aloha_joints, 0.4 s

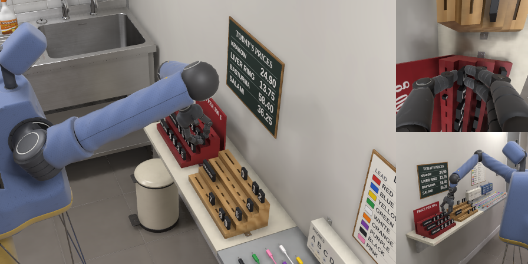R joints 119 22 -119 117 -66 -8 7, 756 -48 120, 41 -4 -91, -91 7 -41, 9, tips 0 -17 177, 15 15 177, -15 15 177. Torso joints 645. Base. Camera -111 -1680 1449, 38 72 -58, 89 -46 1
[2.073, 0.379, -2.074, 2.050, -1.155, -0.147, 0.127, 0.06, 0.000, -0.017, 0.177, 0.015, 0.015, 0.177, -0.015, 0.015, 0.177, 0.645, 0.000, 0.000, 0.000]

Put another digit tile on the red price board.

[2.071, 0.377, -2.077, 2.046, -1.155, -0.152, 0.126, 0.06, 0.000, -0.017, 0.177, 0.015, 0.016, 0.177, -0.015, 0.016, 0.177, 0.645, 0.000, 0.000, 0.000]
